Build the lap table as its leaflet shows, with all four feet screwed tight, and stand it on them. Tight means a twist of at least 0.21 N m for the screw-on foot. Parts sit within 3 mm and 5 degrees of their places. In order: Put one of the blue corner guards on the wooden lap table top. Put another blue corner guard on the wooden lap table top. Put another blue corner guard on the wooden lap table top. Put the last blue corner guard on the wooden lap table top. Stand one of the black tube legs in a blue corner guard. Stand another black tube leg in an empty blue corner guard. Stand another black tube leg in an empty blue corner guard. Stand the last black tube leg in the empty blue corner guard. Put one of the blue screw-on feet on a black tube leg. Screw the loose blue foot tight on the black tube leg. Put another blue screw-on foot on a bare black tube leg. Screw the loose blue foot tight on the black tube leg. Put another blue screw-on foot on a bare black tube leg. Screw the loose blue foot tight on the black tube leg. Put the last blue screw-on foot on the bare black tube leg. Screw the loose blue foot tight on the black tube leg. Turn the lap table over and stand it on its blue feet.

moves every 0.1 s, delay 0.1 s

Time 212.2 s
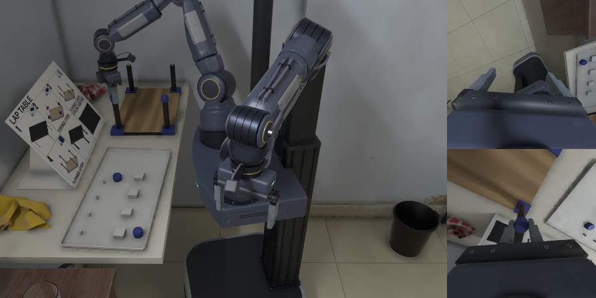C536 R398696593500600499553500415029e465601612 L513666415500600500411500545110e550594482

hold
hold
hold
hold
R502487497500498500500
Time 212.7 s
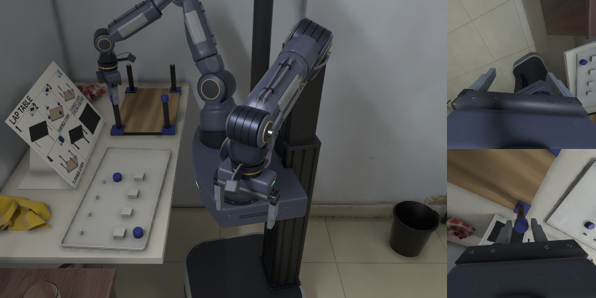C536 R398695593500600499552500414041e465601612 L513667415500600500411500545110e550594482

R503475490500494500500
R507474471500484500500
R511483451500474500500e497499496
R514490438500466500500
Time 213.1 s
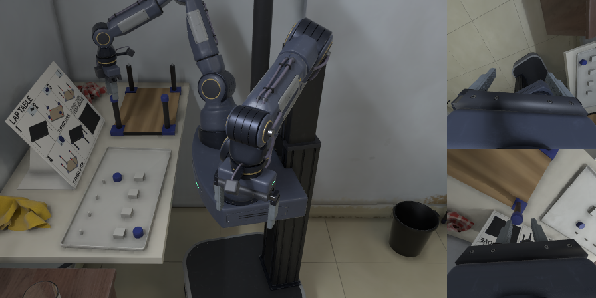C536 R399688588500600499560500420041e468599610 L513666415500600500411500545110e550594482

R514494434500464500503
R516497431500463500500
R516503433500464500500
R517518439500466500500e464514483
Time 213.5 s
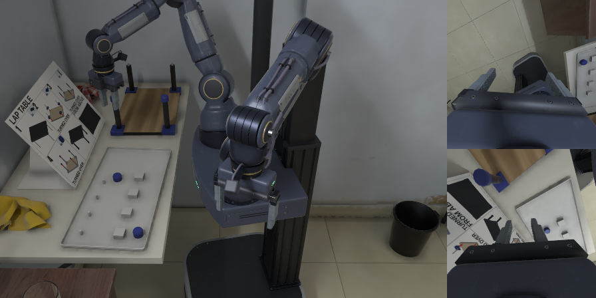C536 R403685561500600500591500459041e461600607 L513667415500600500411500545110e550594482

R517534444500469500496e458520480
R514544451499472500500
R512547452499473500500
R510546455499475500506
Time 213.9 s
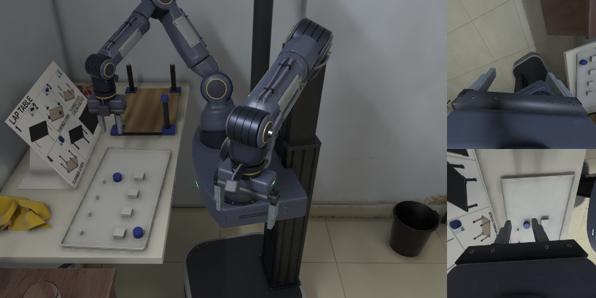C536 R409697537500600500600500503044e445607599 L513667414500600500411500545110e550594482

R509544459500478500500
R506539472500485500500e473526473
R503531486499492500500e482520485
R501518497e491510495
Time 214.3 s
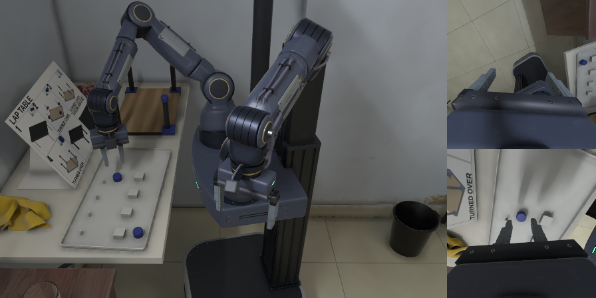C536 R411715521501600501594499533040e430618586 L513667414500600500411500545110e550594482

Re498503499
hold
R501499501
hold
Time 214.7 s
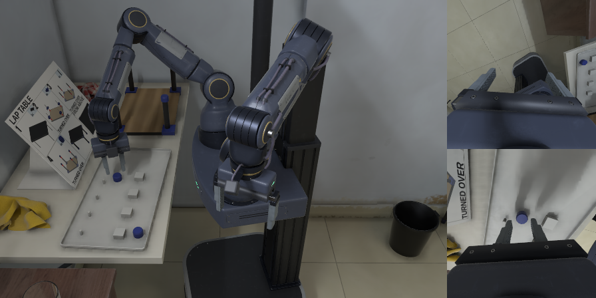C536 R411720520501600500593499536040e428621585 L513667414500600500411500545110e550594482

hold
hold
R500500501
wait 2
R501499501
hold
R501503501
R501511501
R501517501
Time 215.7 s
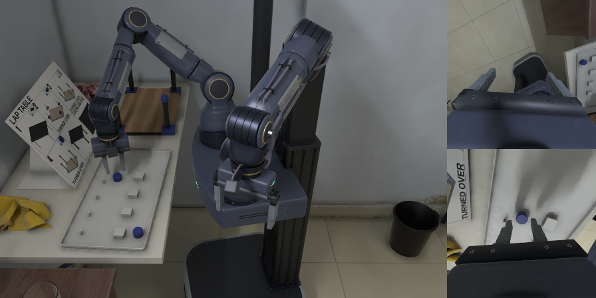C536 R411720520501600500593499536040e428621585 L513667414500600500411500545110e550594482

R501517500
R500512500
hold
hold
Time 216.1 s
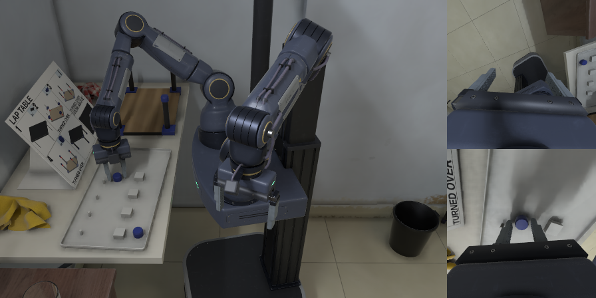C536 R412727520501600500593499536040e425624583 L513667414500600500411500545110e550594482

hold
R501499501500500501460
hold
hold
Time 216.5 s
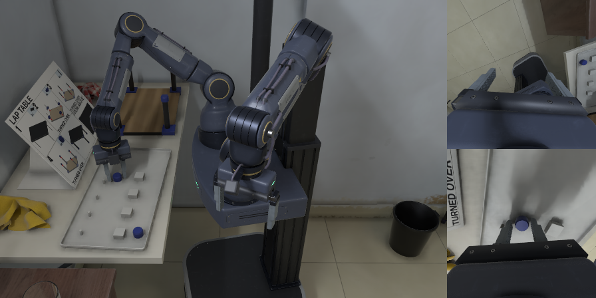C536 R411727520500600500593500536040e426624583 L513667414500600500411500545110e550594482

hold
hold
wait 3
R501484504500499500500e504494509
R500469511500496500500
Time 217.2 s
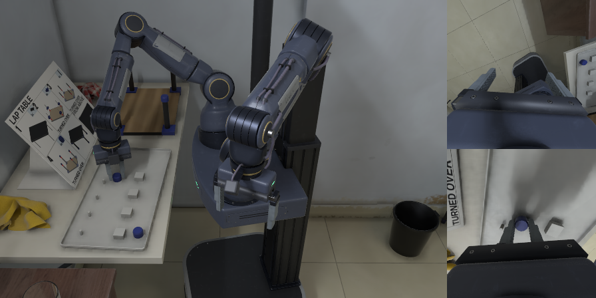C536 R411727520500600500593500536029e426624582 L513667414500600500411500545110e550594482

R497460528500488500500
R496462545500481499500
R492462556500477500500e531481552
R491464557500476500500e534484549
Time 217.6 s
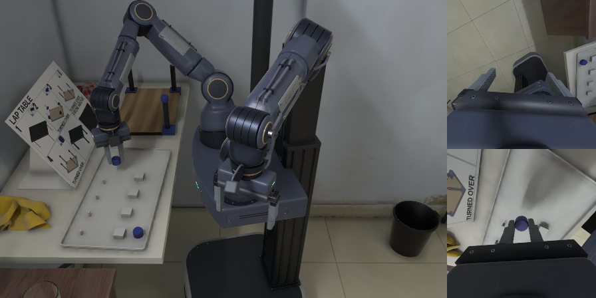C536 R411713530500600500587500549029e434616595 L513667414500600500411500545110e550594482

R490464557501476500500e538484543
R491463557501476499500e542484535
R491462559501476500500e545483529
R491463560501476500500e545484522
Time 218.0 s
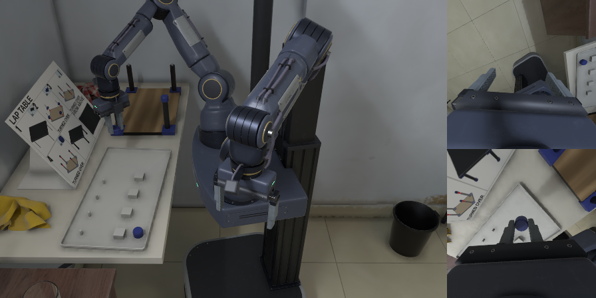C536 R408698553500600500566500576029e450609612 L513667414500600500411500545110e550594482

R491466560500475500500e541486516
R490471561500474499500
R490480563501473500500
R490489565501472500500
